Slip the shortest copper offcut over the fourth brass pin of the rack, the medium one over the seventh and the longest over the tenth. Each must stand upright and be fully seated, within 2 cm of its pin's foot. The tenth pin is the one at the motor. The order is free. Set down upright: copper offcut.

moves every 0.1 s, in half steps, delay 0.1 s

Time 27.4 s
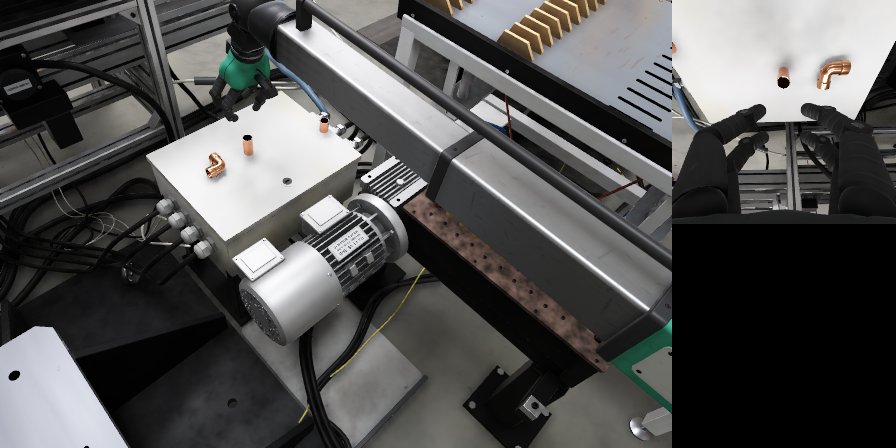C553 R463661443483597519427500432038t518473646i518527646m482527646r482473646e490603412

R500558500e495544505
R500554500e498542504
R500554500e498542502
R500552500e500542502
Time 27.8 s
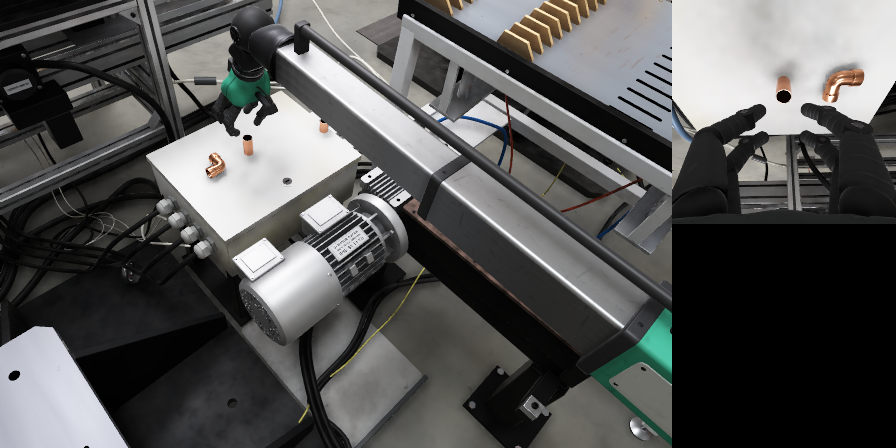C553 R463672443484597518427500432038t518473646i518527646m482527646r482473646e490614412

R500544500e502542498
R500528500
hold
hold
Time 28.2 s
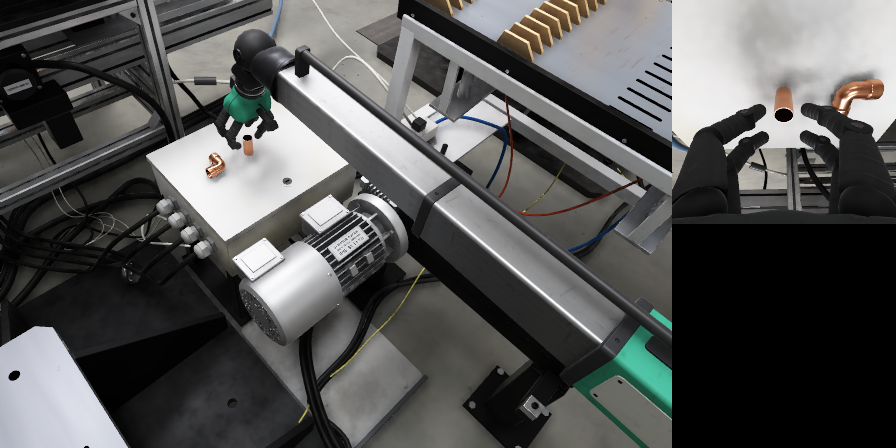C553 R463679443483597519427500432038t518473646i518527646m482527646r482473646e491620412

hold
hold
Rt500504500i500497500m500496500r500504500
Ri500496500
Rt500504500m500496500r500505500
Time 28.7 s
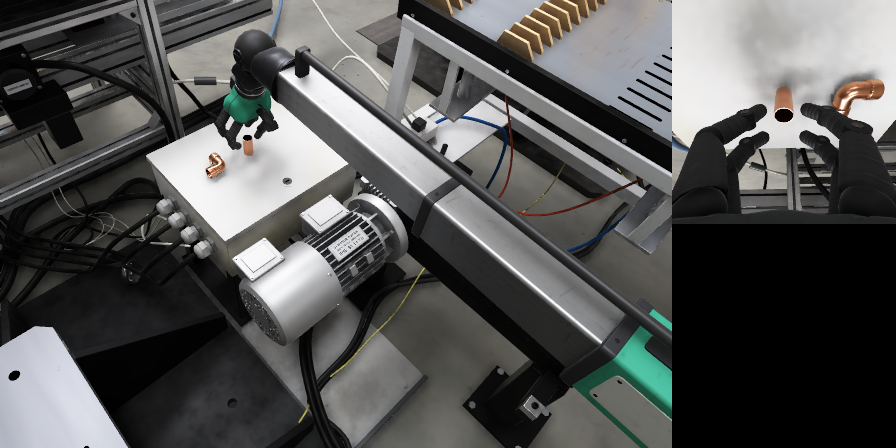C553 R463679443483597519427500432033t518476646i518525646m482525646r482475646e490620412

Ri500497499m500497499r500503499
Rt500511497i500485495m500484495r500516495
Rt500503499i500496499m500496499r500504499
Rt500509497i500487496m500487496r500513496
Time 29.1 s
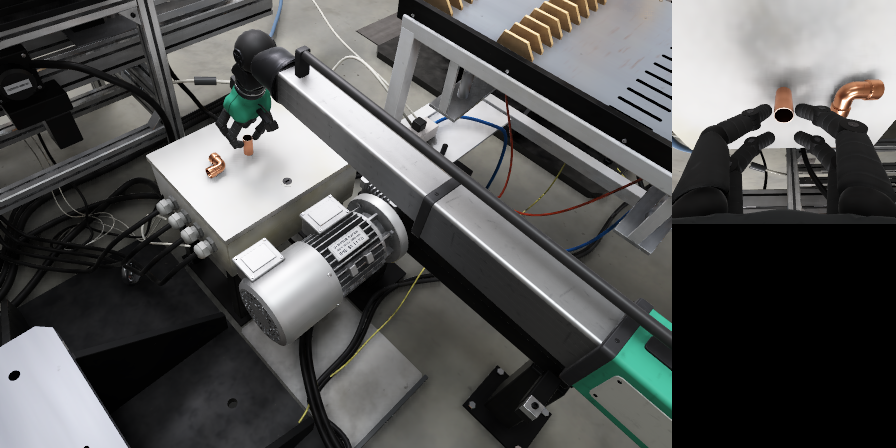C553 R463679443483597519427500432019t518482645i518517644m482514644r482486644e490620412

Rt500516493i500478491m500480491r500520491
Rt500525487i500466481m500468481r500532481
Rt500524488i500468482m500476486r500524486
Rt500524489i500469484m500479489r500521489
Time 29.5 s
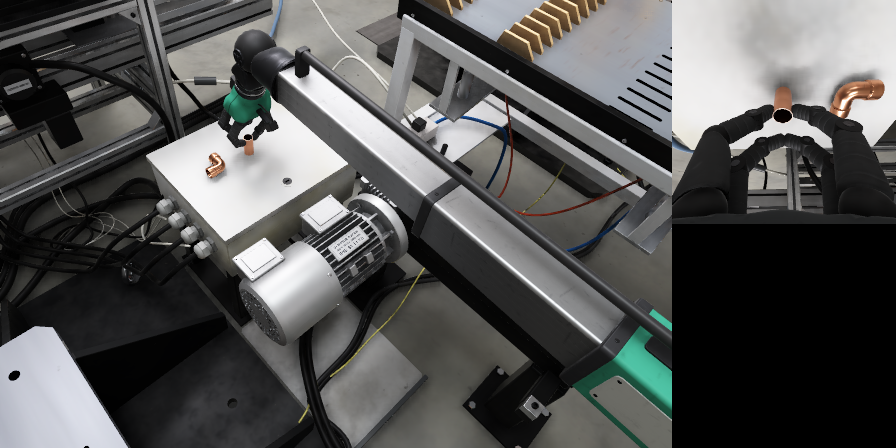C553 R463679443483597519427500432015t518484644i518515644m482505640r482495640e490620412

Rt500522490i500471485m500481490r500519490
Rt500520491i500472486m500483491r500517491
Rt500518492i500474488m500485492r500515492
Rt500515494i500478491m500488495r500512495
Rt500513495i500481492m500491496r500509496
R500492500t500512496i500482493m500493497r500507497e500492502
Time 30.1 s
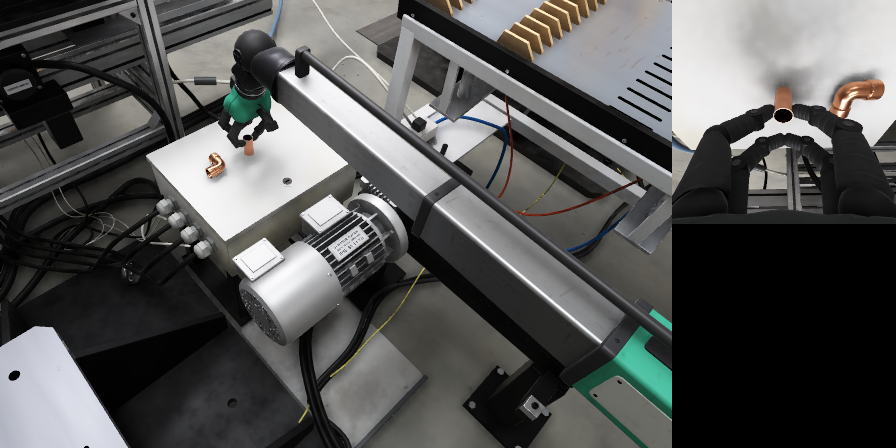C553 R463679443483597519427500432016t518484645i518515645m482506642r482495642e490620412

R500476500t500511496i500485494m500495497r500505497e500476502
R500460500t500510497i500487496m500497499r500504499e500462500
R500448500t500508497i500489496m500499499r500501499e502456498
R500442500t500507498i500491497m500500501r500500501e505456495
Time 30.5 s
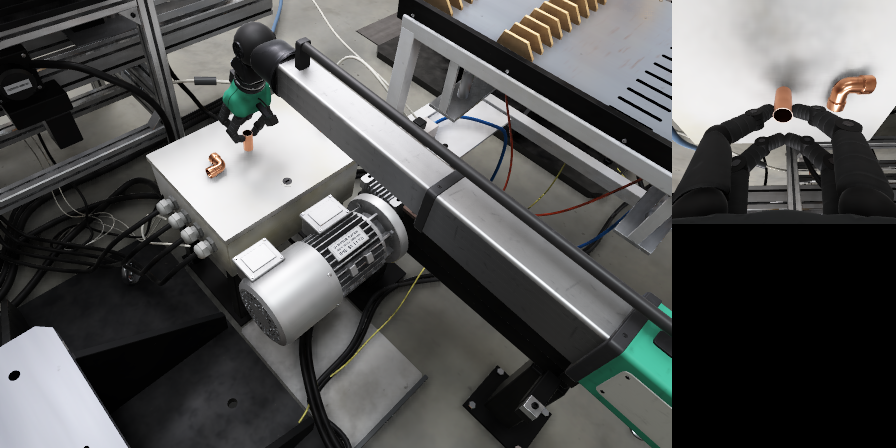C553 R463673443483597519427500432016t518483646i518516645m482507642r482494642e491612412

R500446500t500505498i500492497m500502501r500498501e502458498
R500446500t500504498i500494498m500503501r500497501e500458500
R500448500t500503499i500495499m500504501r500496501e500458500
R500454500t500503499i500497499m500505501r500495501e498458504
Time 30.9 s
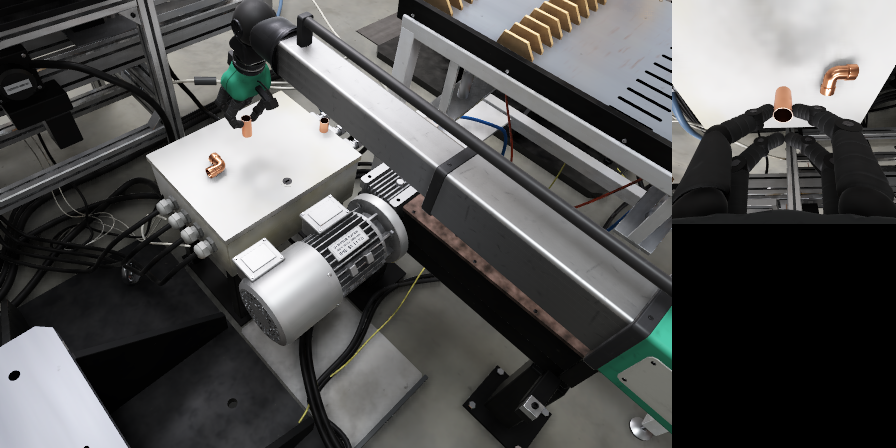C553 R463662443482596520427500432017t518483646i518516645m482509643r482492643e491602411

R500470500t500504499i500495499m500501501r500499501e495468505
Rt500507498i500491497m500497499r500503499
Rt500509497i500488496m500493498r500507498
Rt500507497i500490496m500495498r500505498
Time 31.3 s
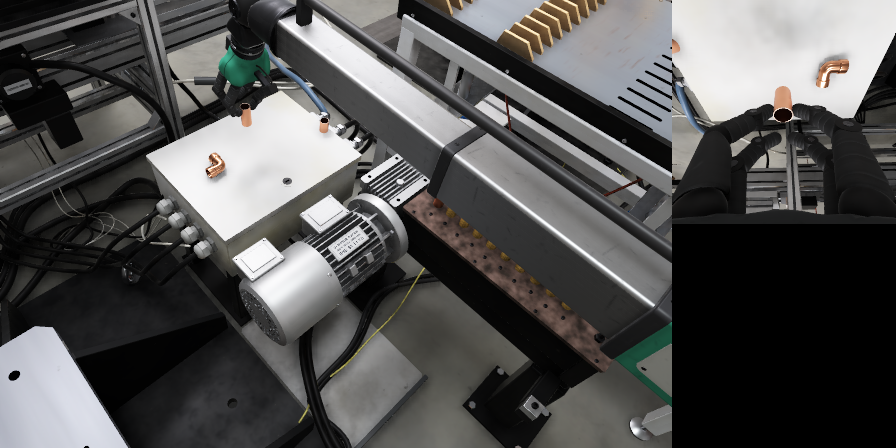C553 R463657443483597519427500432017t518483646i518516646m482510644r482491644e491598412

Rt500507498i500490497m500498500r500502500
Rt500505499i500493498m500502501r500498501
R504500497t500503500i500495499m500504502r500496502
R515500492i500496499m500505502r500495502
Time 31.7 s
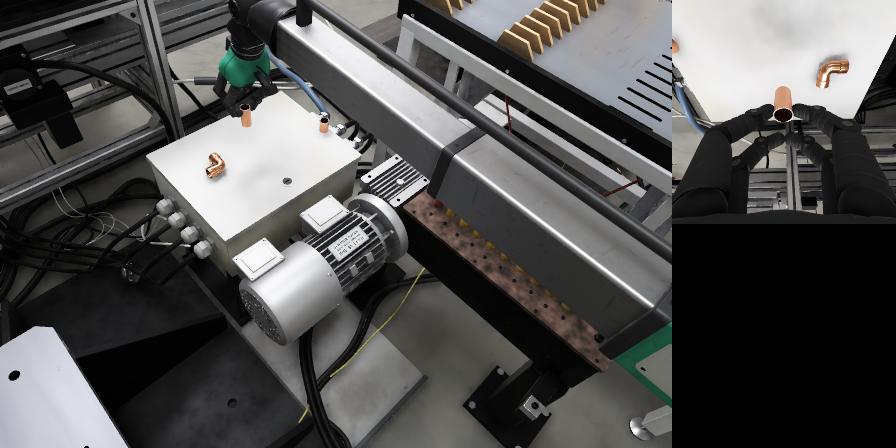C553 R463658443483597519427500432017t518483646i518516646m482508643r482492643e491598412

R532500486t500502499i500497499m500505502r500495502
R547500481t500502499i500498499m500504501r500496501
R559500475i500499500m500503501r500497501
R575500467t500501500r500497501
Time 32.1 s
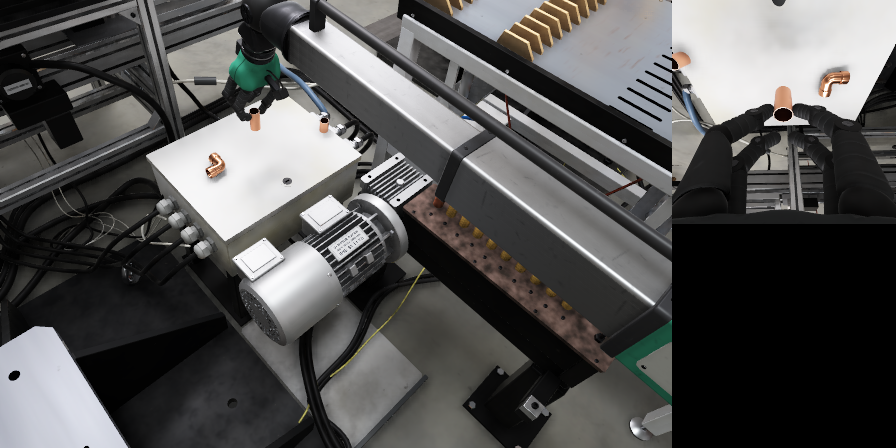C553 R471658439483597519427500432019t518483647i518517646m482514645r482487645e500598407

R583500462i500499500m500502501
R583500462
R583500464
R585500462m500501500
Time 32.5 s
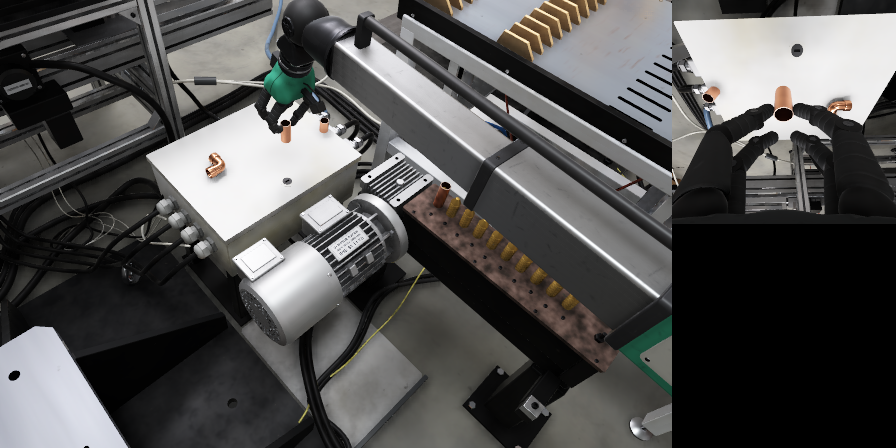C553 R489657431483597519427500432019t518482647i518518646m482515646r482485646e518598398

R583500460i500499500r500499500
R583500462
R583500464
R583500464
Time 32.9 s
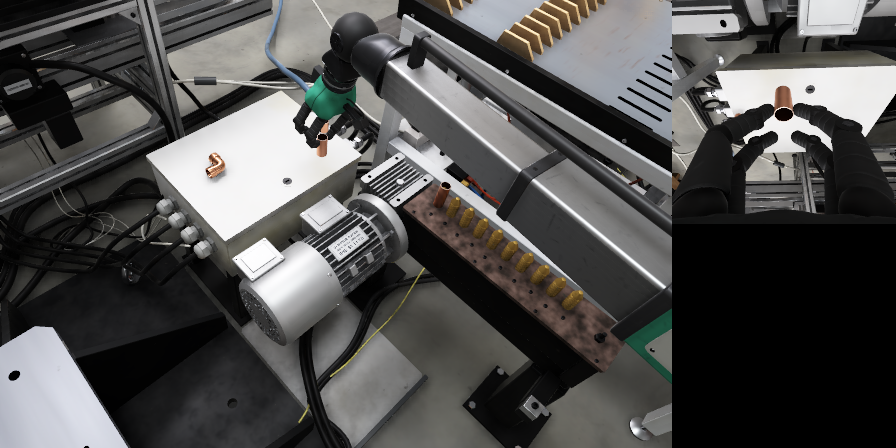C553 R508657423482597520427500432020t518482647i518518647m482516646r482484646e536598389

R583500464
R583500464
R583500464
R585500464
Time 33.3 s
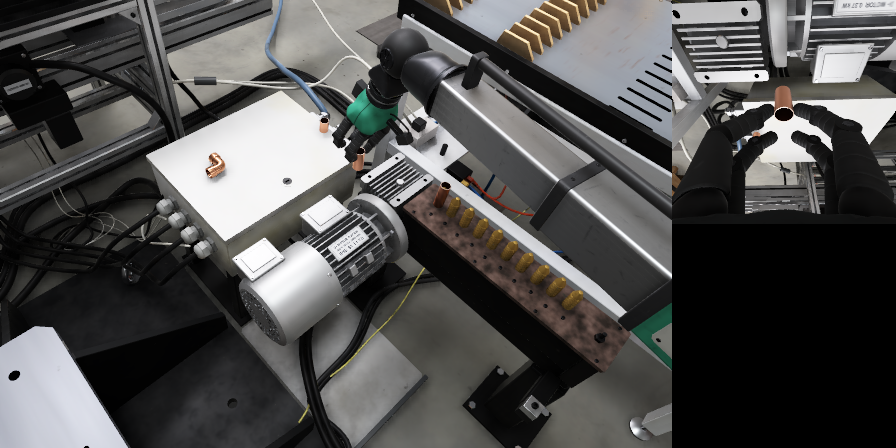C553 R527657414482596519427500432020t518482647i518518647m482516646r482484646e554598380

R583500462
R583500462498500498500
R581500461
R583500464
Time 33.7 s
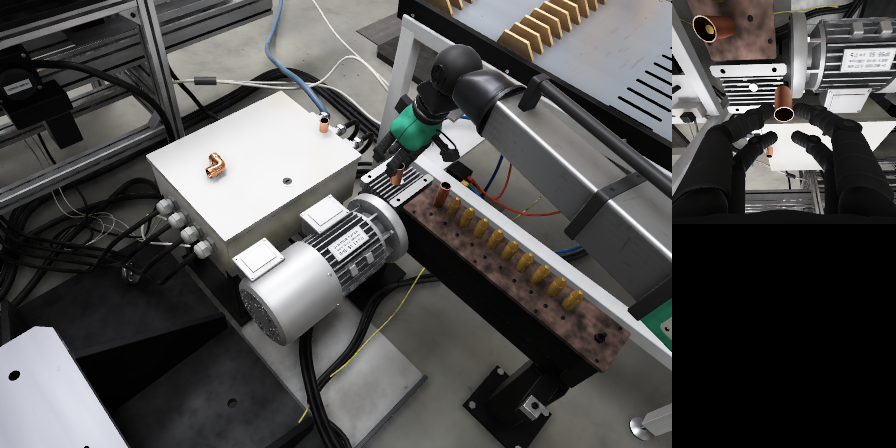C553 R546657406483597519427500432020t518482647i518518647m482516646r482484646e571598371

R583500462500500500500
R585500462
R585500462
R583500462
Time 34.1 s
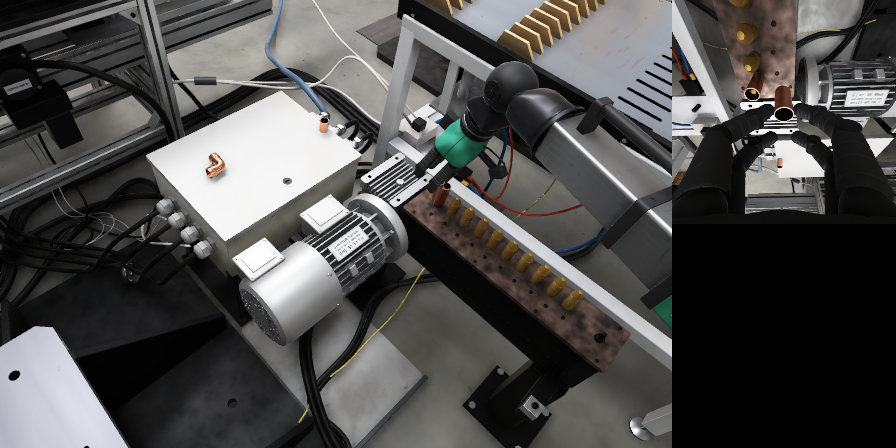C553 R565657398483597519427500432020t518482647i518518647m482516646r482484646e588598362

R577500465
R566500470
R553502476
R538500482
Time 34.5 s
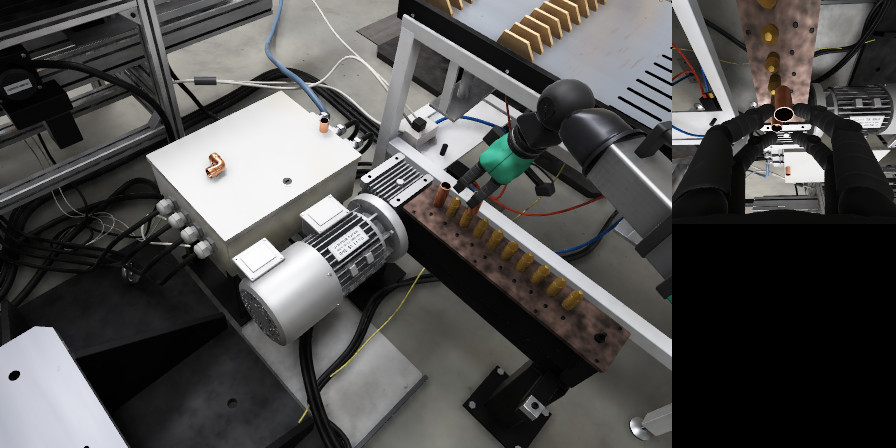C553 R581657390483597519427500432020t518482647i518518647m482516646r482484646e602598354

R524500489
R511500495
hold
hold
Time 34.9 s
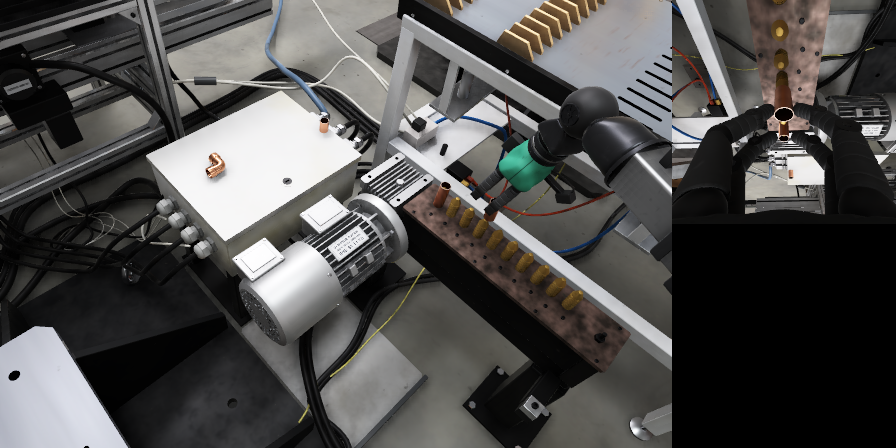C553 R585657388483597519427500432020t518482647i518518647m482516646r482484646e604598353

hold
R500500502
R502500502
R502500502
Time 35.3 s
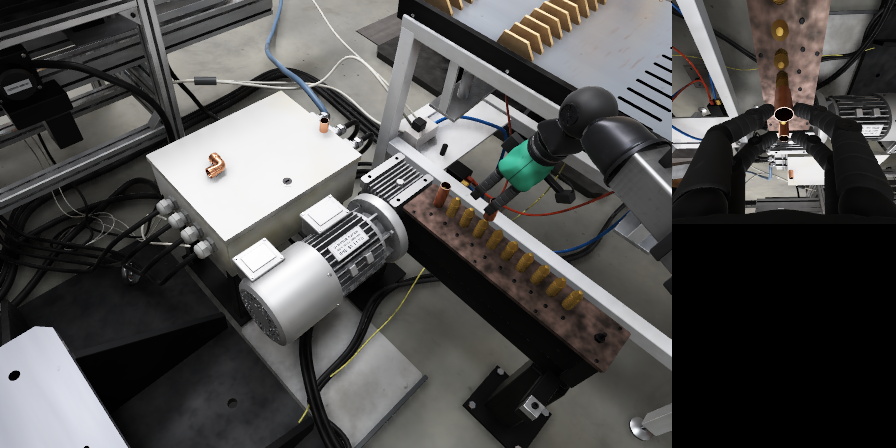C553 R585657389483597519427500432020t518482647i518518647m482516646r482484646e604598353

hold
hold
hold
hold
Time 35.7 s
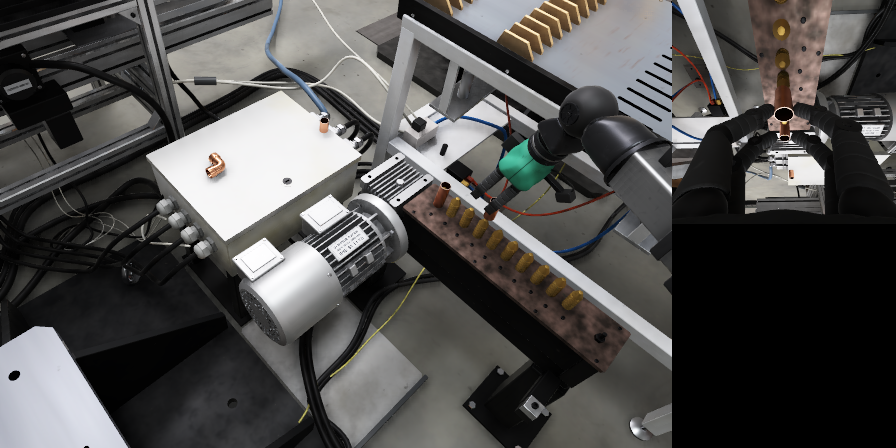C553 R585657389483597519427500432020t518482647i518518647m482516646r482484646e604598353

R500502500
R500510500e500512500
R500526500e500526500
R500542500e500538502
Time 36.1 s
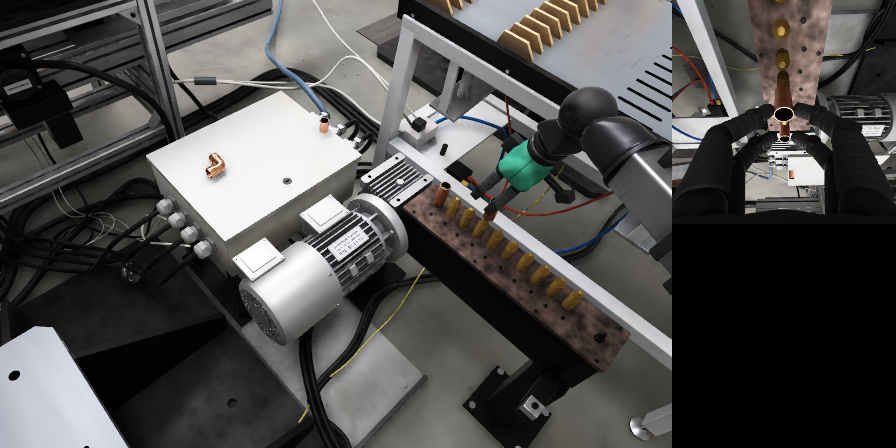C553 R585659389483597519427500432020t518482647i518518647m482516646r482484646e604601353

R500552500e498544502
R500552500e498544504
R500548500e500542500
R500538500e502538496
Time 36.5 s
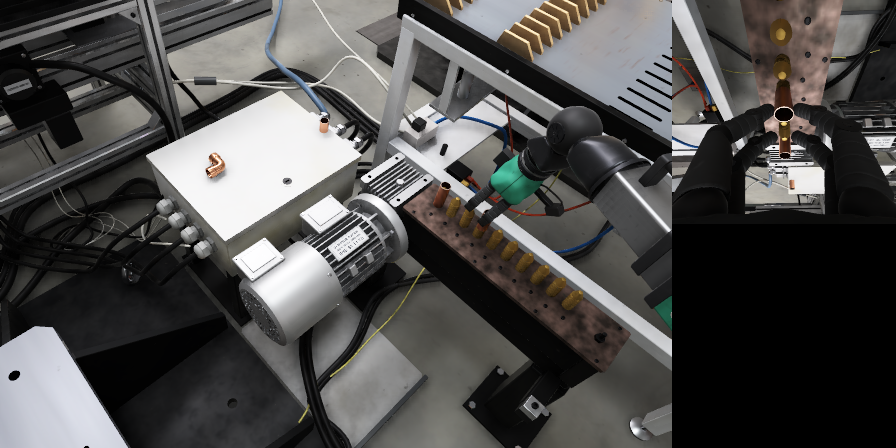C553 R585669389484597518427500432020t518483647i518518647m482516646r482484646e604611353

R500520500
hold
hold
hold
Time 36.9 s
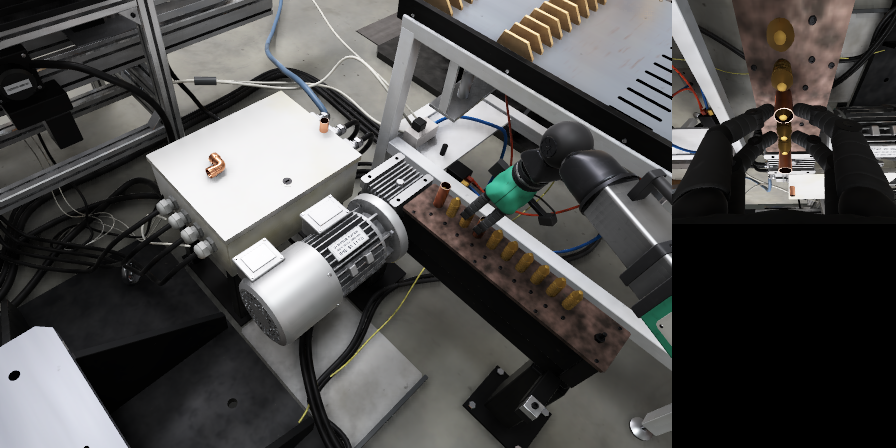C553 R585673389483597519427500432020t518483647i518518647m482516646r482484646e604614353

hold
Ri500499500
Rt500501500i500501500
Rt500498500i500502500m500502500r500498500
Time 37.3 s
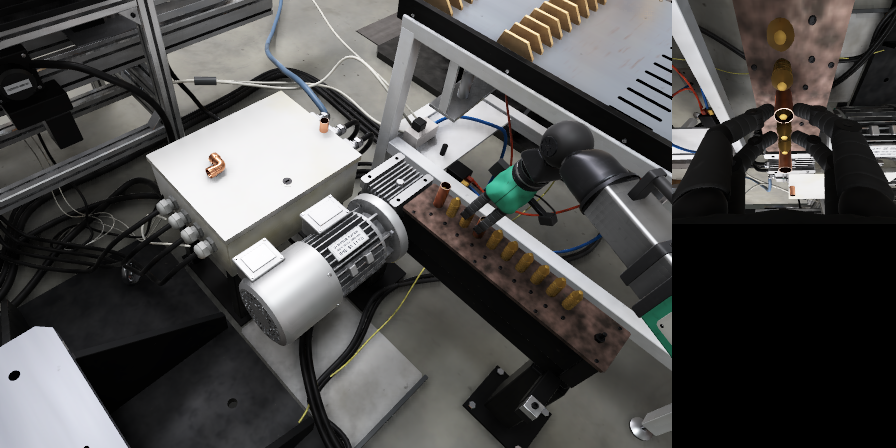C553 R585673389483597519427500432019t518483647i518518647m482516646r482484646e604614353

Rt500497500i500503500m500503500r500497500
Rt500495500i500504500m500505500r500495500
Rt500492500i500509500m500509500r500491500
Rt500490500i500510500m500511500r500489500
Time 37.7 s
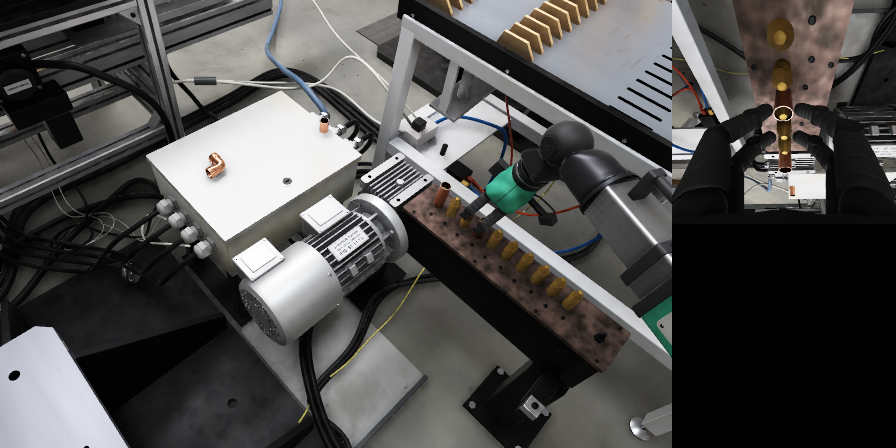C553 R585673389483597519427500432027t518478647i518521647m482520646r482480646e604614353

hold
hold
hold
hold
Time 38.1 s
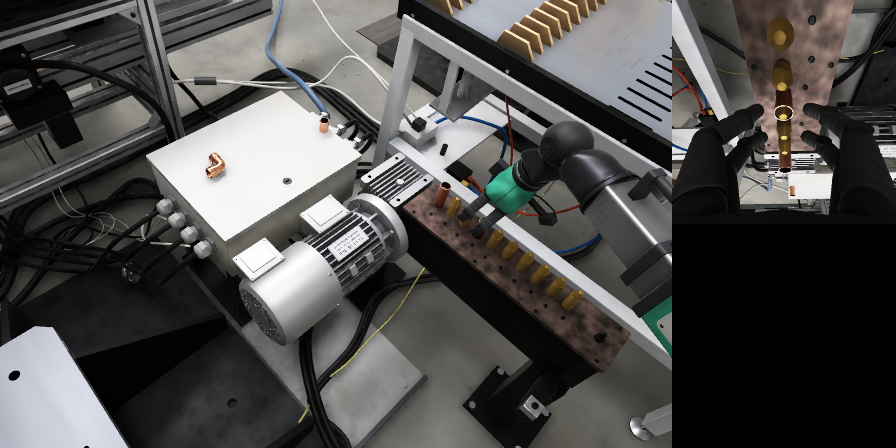C553 R585673389483597519427500432045t518470647i518530647m482530646r482471646e604614353

hold
R500496500
R500484500e500484500
R500468500e500468500
R500458500e500460500
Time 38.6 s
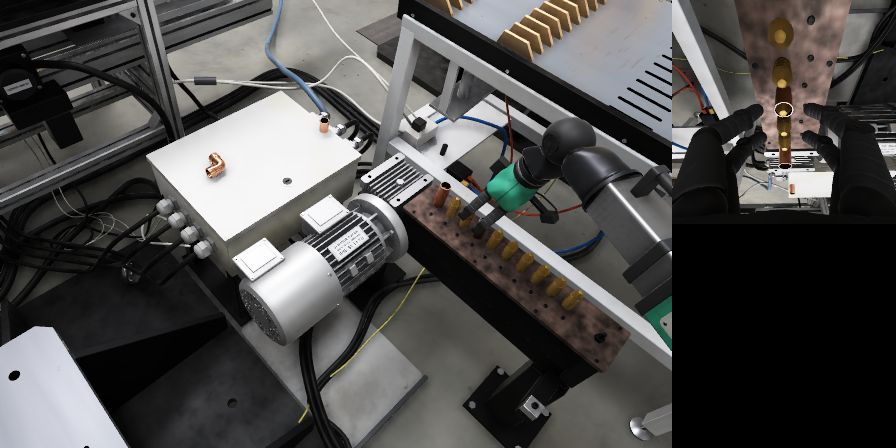C553 R585669389483597519427500432045t518470647i518530647m482530646r482470646e604610353

R500460500e500460500
R500472500e500474500
hold
hold
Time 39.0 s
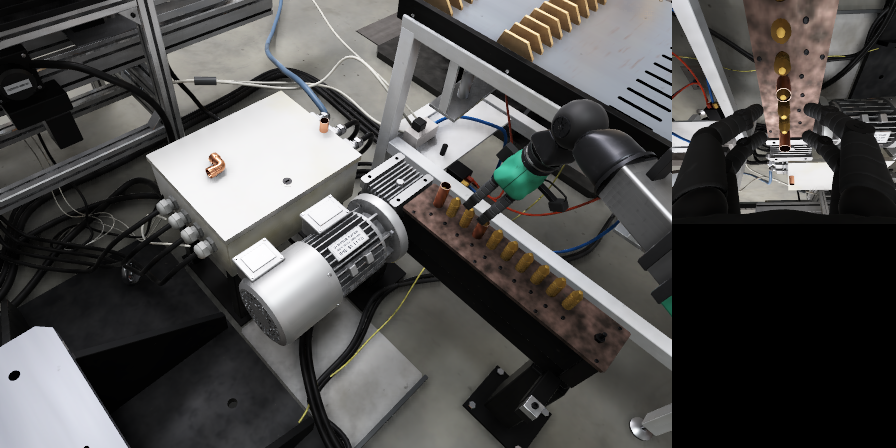C553 R585663389483597519427500432045t518470647i518530647m482530646r482470646e604604353

R489502511
R477500521
R466500534
R456500545
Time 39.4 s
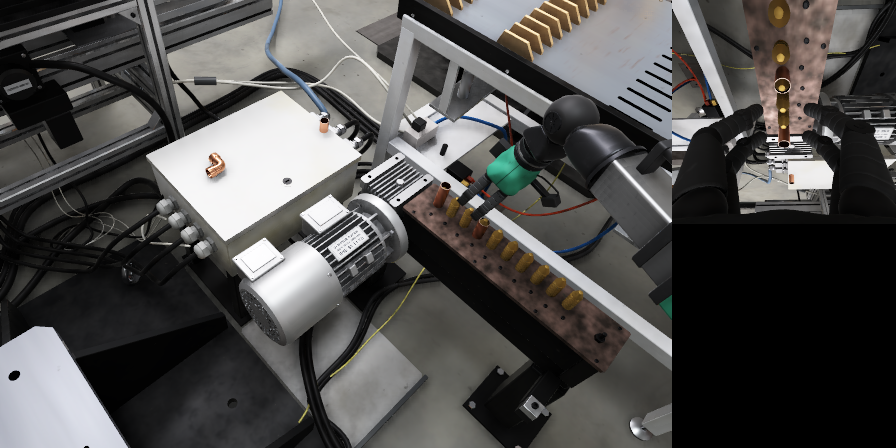C553 R581663393483597519427500432045t518470647i518530647m482530646r482470646e600604358

R443500558
R432500564
R429500570
R429500570
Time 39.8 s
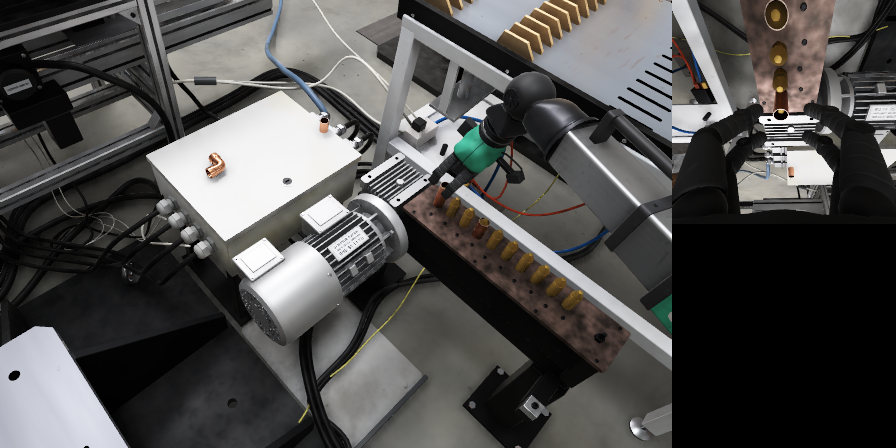C553 R566663407483597519427500432045t518470647i518530647m482530646r482470646e587604372

R429500570
R429500570
R429500568
R429500568
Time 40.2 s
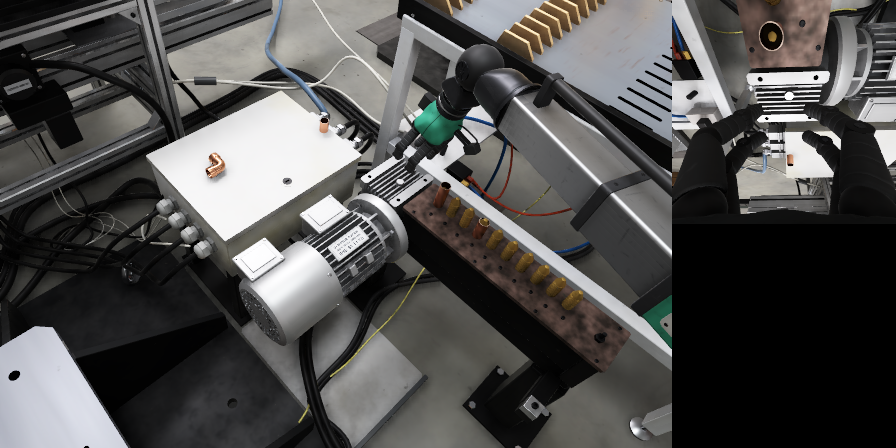C553 R550663423483597519427500432045t518470647i518530647m482530646r482470646e572604388

R429500568
R431500570
R431500570
R429500568
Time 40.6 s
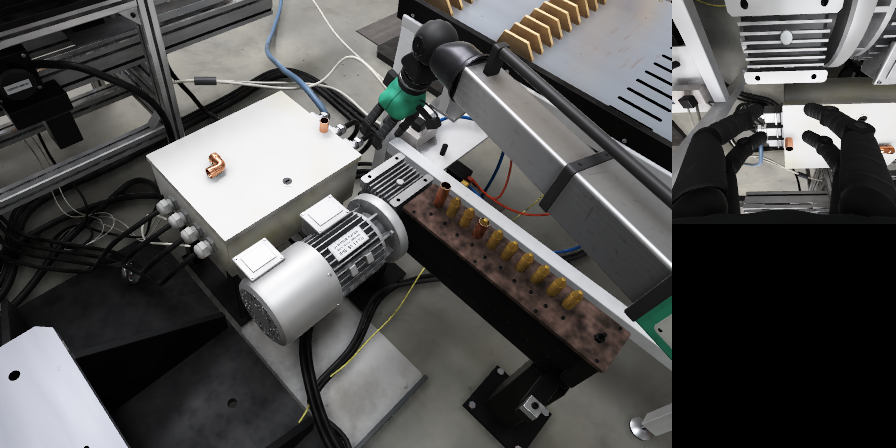C553 R534663438483597519427500432045t518470647i518530647m482530646r482470646e557604404

R430500566
R429500568
R429500568
R432500566
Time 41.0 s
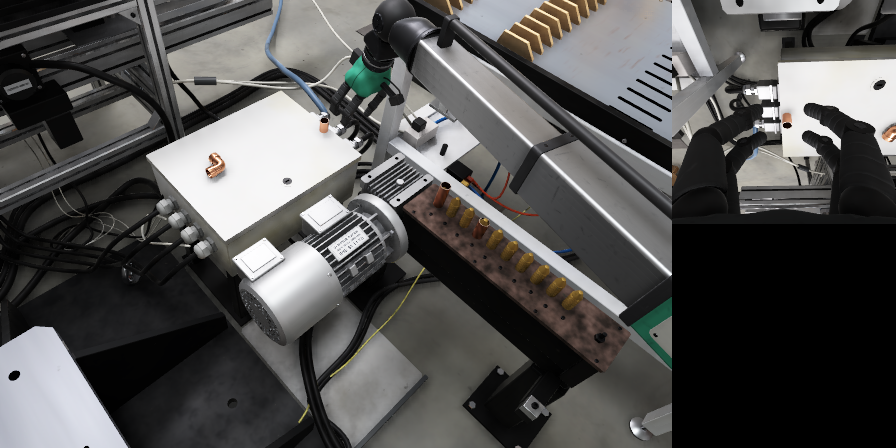C553 R519663453483597519427500432045t518470647i518530647m482530646r482470646e542604420

R439500557
R450500548
R463500538
R475500525
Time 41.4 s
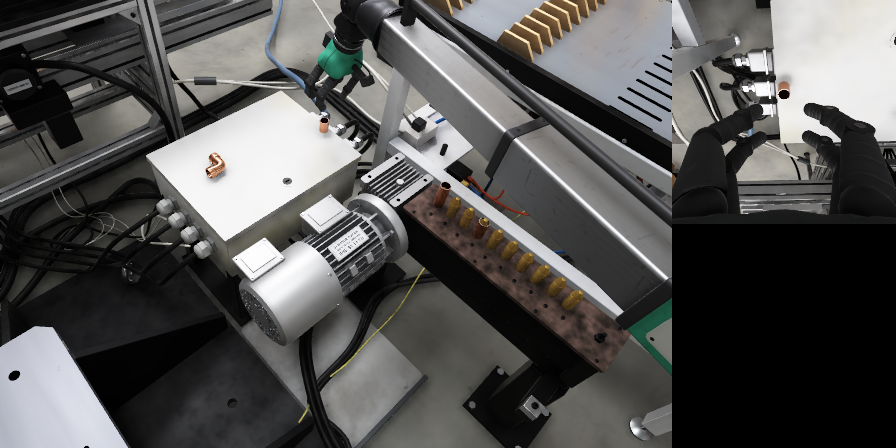C553 R507663464483597519427500432045t518470647i518530647m482530646r482470646e530604431

R486500512
hold
hold
hold
R500504500
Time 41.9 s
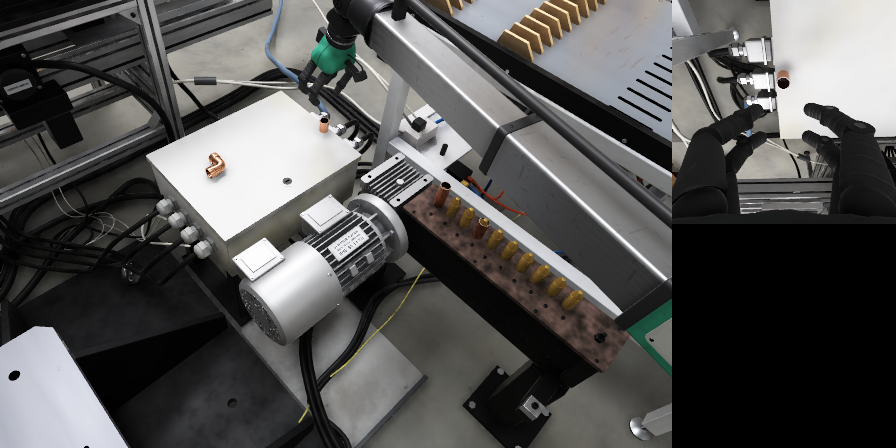C553 R505663466483597519427500432045t518470647i518530647m482530646r482470646e529604433

R500516500e502516498
R500534500e502532500
R500548500e500542502
R500556500e498544504
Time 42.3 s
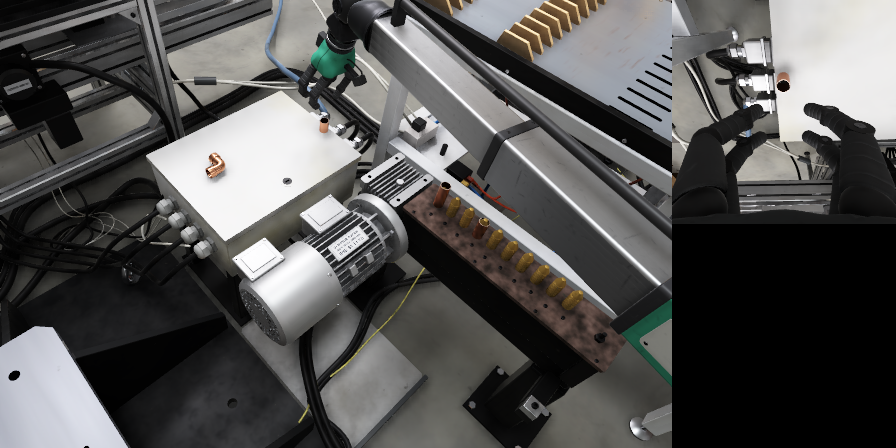C553 R505668466483597519427500432045t518470647i518530647m482530646r482470646e529610433

R500556500e498544504
R500554500e500542500
R500552500e502542498
R500542500e504542497
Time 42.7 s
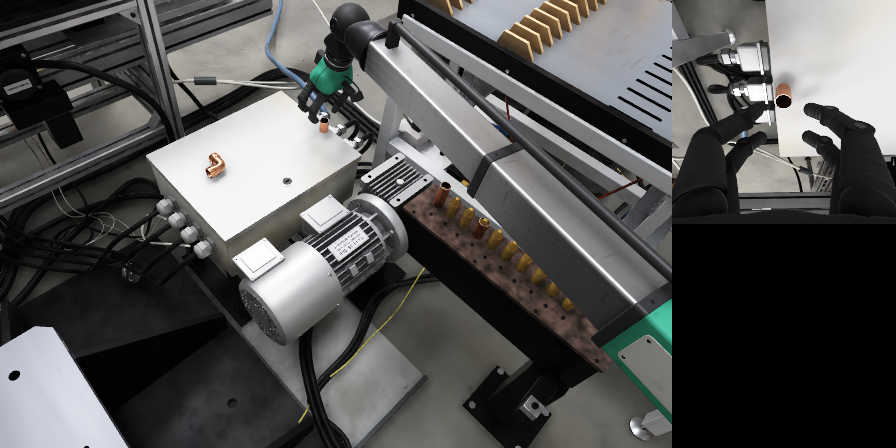C553 R505679466484597518427500432045t518470647i518530647m482530646r482470646e529621433

R500526500
hold
hold
hold
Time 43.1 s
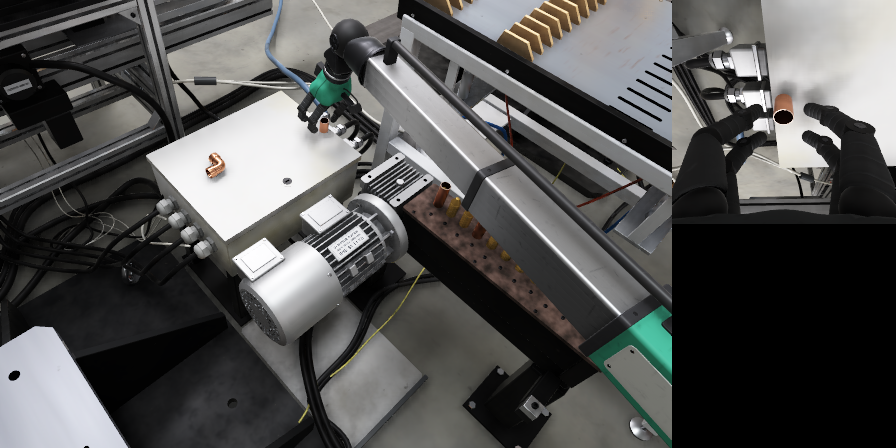C553 R505683466483597519427500432045t518470647i518530647m482530646r482470646e529624432

hold
Rt500506499i500494499m500495500r500505500
hold
Rt500506500i500495500
Rt500504500i500496500m500496500r500504500
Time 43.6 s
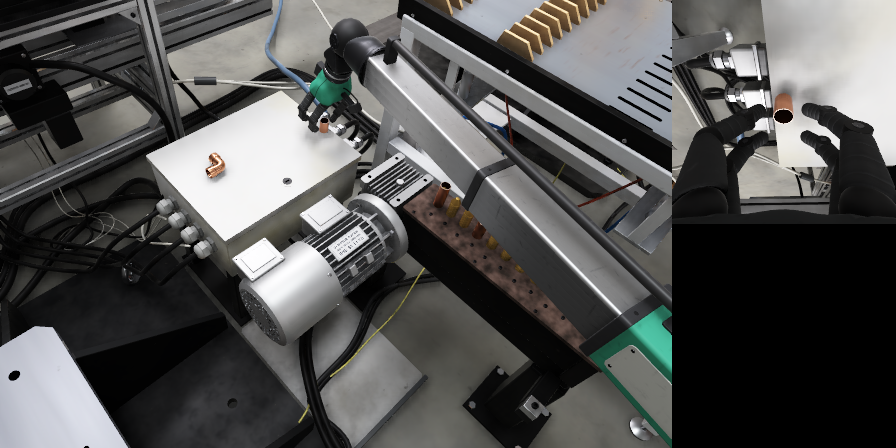C553 R505683466483597519427500432035t518475646i518526646m482526646r482474646e529624432

Ri500496499m500496499r500504499
Rt500512496i500482494m500481494r500519494
Rt500504499i500495499m500495499r500505499
Rt500512496i500485495m500485495r500515495
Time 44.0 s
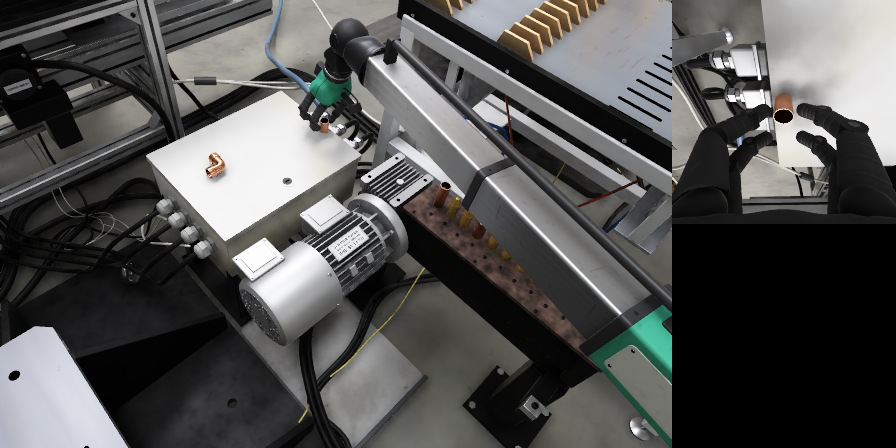C553 R505683466483597519427500432018t518482645i518516644m482515644r482485644e529624432

Rt500496502i500506503m500504504r500496504
Rt500507498i500489497m500491498r500509498
Rt500517492i500474488m500480490r500520490
Rt500523489i500468483m500472483r500528483
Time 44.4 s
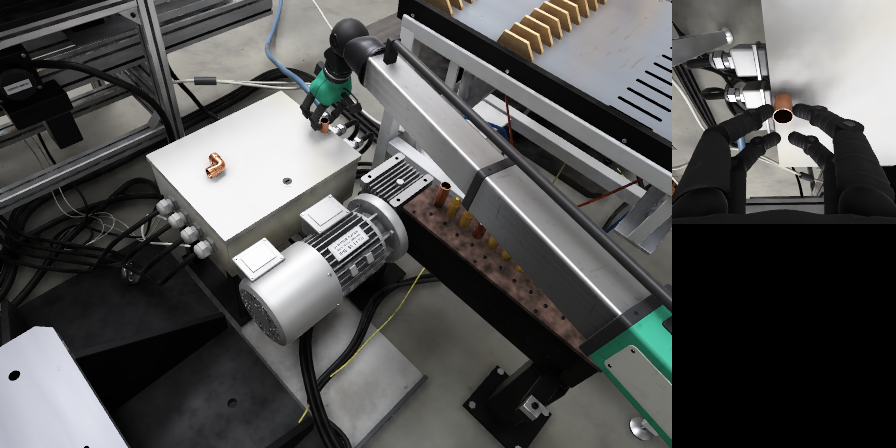C553 R505683466483597519427500432017t518483645i518516645m482510644r482490644e529624432

Rt500518492i500475488m500484491r500516491
Rt500516494i500478490m500487494r500513494
Rt500514495i500481492m500490496r500510496
Rt500512496i500484494m500492497r500508497
Rt500510496i500486495m500495498r500505498
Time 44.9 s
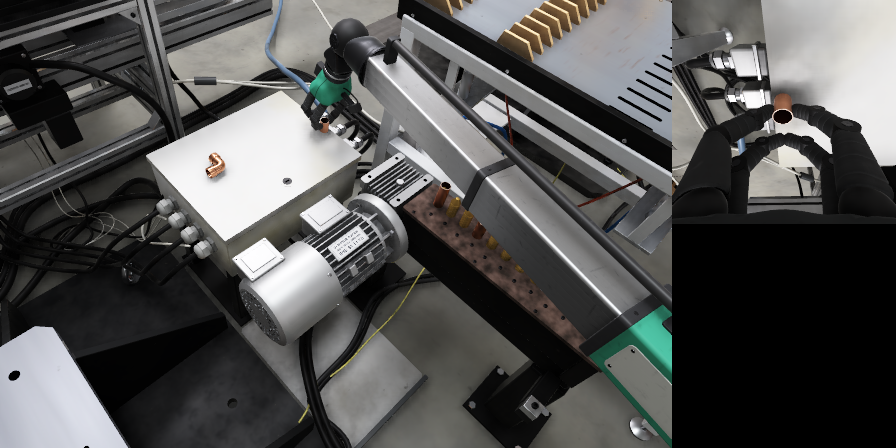C553 R505683466483597519427500432016t518483646i518515645m482506642r482494642e529624432

R500498500t500507498i500491497m500499500r500501500
R500490500t500505498i500494498m500502501r500498501e502490500
R500476500t500503499i500496499m500504502r500496502e502476500
R500460500t500502499i500497499m500505502r500495502e502464498
